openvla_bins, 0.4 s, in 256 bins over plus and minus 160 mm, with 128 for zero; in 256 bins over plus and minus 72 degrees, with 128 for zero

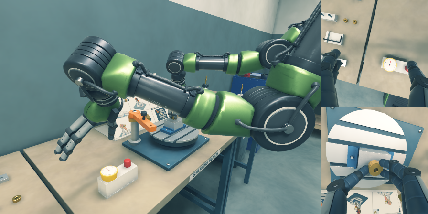R 64 34 838, -12 98 15, -40 9 -91, 18, tips 0 -18 145, 12 17 146, -12 17 146. L -184 94 483, -44 81 39, 54 -11 84, 126, tips 0 75 145, 12 -74 147, -12 -74 147. Base. Camera 427, 3 -95 -31

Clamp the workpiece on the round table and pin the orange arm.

128 129 127 125 209 155 7 128 128 128 128 128 128 128 128 128 128 128 128 128 128 128 255 128 128 128 128 128 128 128 128 128 128 128 128
